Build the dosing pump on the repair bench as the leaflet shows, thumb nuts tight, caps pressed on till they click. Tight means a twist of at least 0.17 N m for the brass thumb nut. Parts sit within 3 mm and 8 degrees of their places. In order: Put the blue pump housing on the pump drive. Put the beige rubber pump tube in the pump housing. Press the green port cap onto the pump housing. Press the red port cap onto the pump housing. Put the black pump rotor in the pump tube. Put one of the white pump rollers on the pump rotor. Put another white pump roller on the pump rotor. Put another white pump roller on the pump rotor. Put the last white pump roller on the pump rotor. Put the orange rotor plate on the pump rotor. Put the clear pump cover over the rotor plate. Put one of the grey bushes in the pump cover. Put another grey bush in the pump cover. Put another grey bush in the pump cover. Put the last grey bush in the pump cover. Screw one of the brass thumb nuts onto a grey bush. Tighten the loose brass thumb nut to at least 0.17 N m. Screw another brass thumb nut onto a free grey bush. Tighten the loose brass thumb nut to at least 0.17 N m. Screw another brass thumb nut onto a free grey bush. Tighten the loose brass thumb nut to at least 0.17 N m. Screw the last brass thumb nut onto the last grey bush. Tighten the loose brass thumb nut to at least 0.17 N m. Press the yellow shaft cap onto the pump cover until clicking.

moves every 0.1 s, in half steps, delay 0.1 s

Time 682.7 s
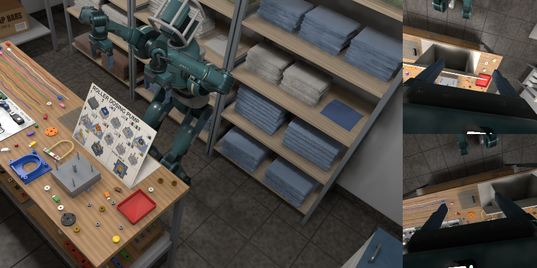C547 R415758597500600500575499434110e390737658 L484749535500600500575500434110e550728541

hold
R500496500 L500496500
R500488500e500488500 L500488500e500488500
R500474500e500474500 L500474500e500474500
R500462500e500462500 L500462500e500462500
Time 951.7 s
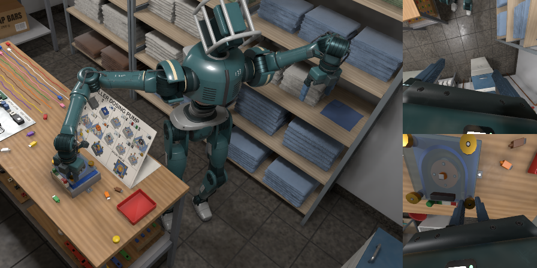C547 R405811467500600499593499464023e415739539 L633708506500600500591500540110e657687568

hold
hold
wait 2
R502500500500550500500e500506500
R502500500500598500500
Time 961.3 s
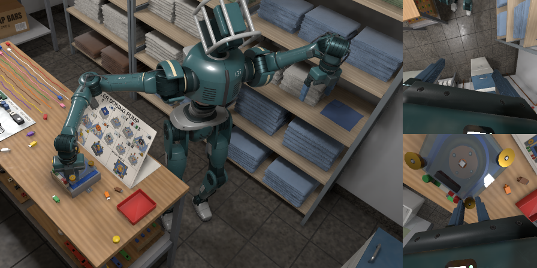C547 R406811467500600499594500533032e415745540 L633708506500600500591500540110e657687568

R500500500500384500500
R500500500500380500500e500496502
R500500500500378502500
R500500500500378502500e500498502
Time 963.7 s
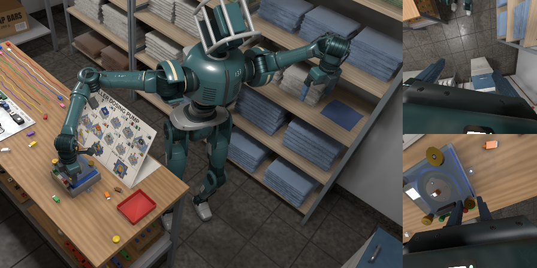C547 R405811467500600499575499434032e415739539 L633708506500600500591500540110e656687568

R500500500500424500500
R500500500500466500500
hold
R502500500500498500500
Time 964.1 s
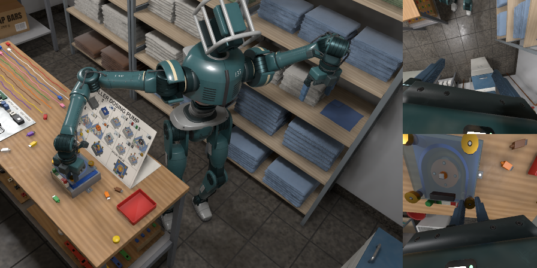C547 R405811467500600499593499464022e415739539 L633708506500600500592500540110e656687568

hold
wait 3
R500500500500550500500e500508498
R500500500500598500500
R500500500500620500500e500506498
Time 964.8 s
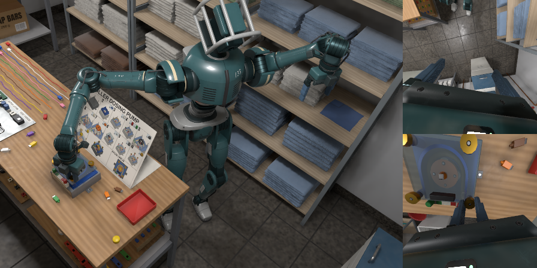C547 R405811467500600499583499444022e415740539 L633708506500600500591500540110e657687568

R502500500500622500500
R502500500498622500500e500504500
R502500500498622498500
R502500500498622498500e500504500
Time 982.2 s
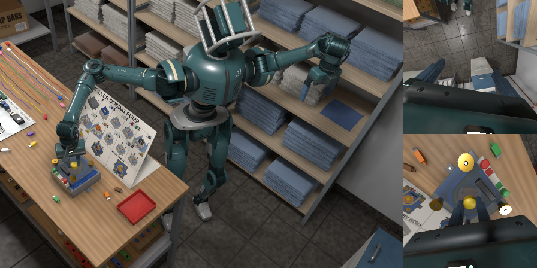C547 R402813486500600500405500468027e417741557 L633708506500600500591500540110e657687568

Re500508498
hold
R502496500
R509474505
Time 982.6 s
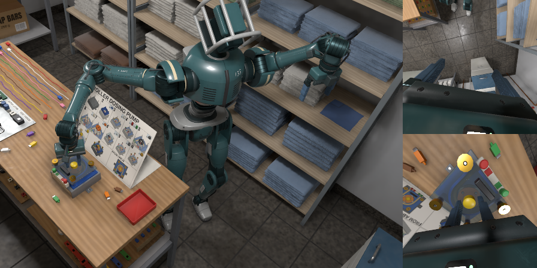C547 R402812486500600500405500468036e417742557 L633708506500600500591500540110e656687568

R519446511
R532424520
R545414528500500500534e509482536
R552414535e513486542
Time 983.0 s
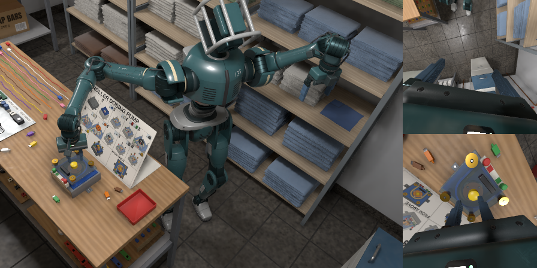C547 R407800489500600500405500468036e418738563 L633708506500600501591500540110e656687568

R554422535e513488540
R548444533e512492532
R537466525e509496523
R521486513
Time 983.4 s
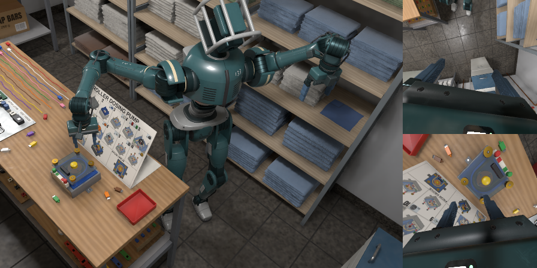C547 R417786496500600500405500468069e421737570 L633708506500600500591500540110e657687568

R507496505
hold
hold
hold
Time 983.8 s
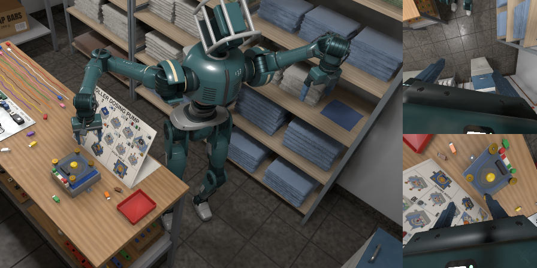C547 R419785497500600500405500468070e421736571 L633708506500600501591500540110e657687568

hold
hold
hold
hold
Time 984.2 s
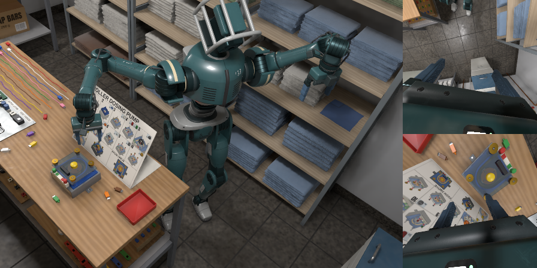C547 R419785497500600500405500468070e421736571 L633708506500600500591500540110e657687568

hold
hold
hold
hold
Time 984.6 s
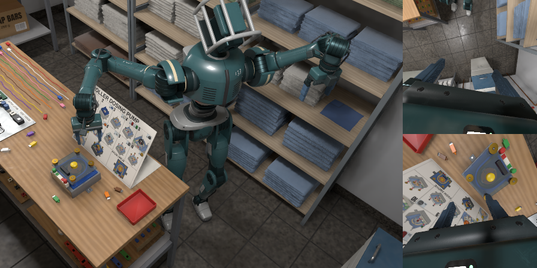C547 R419785497500600500405500468070e421736571 L633708506500600500591500540110e657687568

done
